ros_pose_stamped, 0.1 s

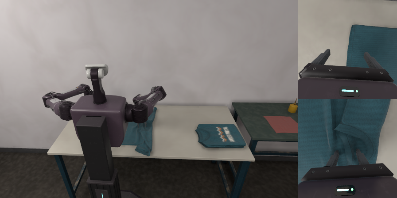R 525 -162 17, 0 -6 -100, 2 -100 6, 55. L 590 279 141, 37 0 -93, 0 -100 0, 110. Base. Camera -884 -387 1123, 86 9 -50, 9 -100 -3
right_pose: {position: {x: 0.5247, y: -0.1620, z: 0.0167}, orientation: {x: 1.000, y: 0.012, z: 0.000, w: 0.029}}
right_gripper: {position: 0.0553}
left_pose: {position: {x: 0.5902, y: 0.2792, z: 0.1415}, orientation: {x: -0.982, y: 0.000, z: -0.190, w: 0.002}}
left_gripper: {position: 0.1100}
base: {forward: 0.0000, left: 0.0000, turn_left: 0.000}

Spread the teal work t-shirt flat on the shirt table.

right_pose: {position: {x: 0.5239, y: -0.1563, z: 0.0150}, orientation: {x: 1.000, y: 0.012, z: -0.001, w: 0.020}}
right_gripper: {position: 0.0455}
left_pose: {position: {x: 0.5903, y: 0.2790, z: 0.1415}, orientation: {x: -0.982, y: 0.000, z: -0.190, w: 0.002}}
